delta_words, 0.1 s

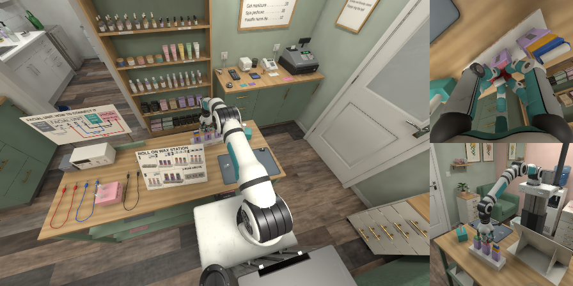R -58 833 767, 1 100 0, -30 0 95, 15, tips 0 -18 146, 25 -9 145, 9 12 146, -9 12 145, -26 -9 145. Base. Head -14 53. Camera 1002, 0 80 60, 100 0 0

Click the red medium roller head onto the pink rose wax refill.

R right 1 up 4 tipaway 0 close 15t500516490i479503490m498487494r502487494l523503488 B500500500
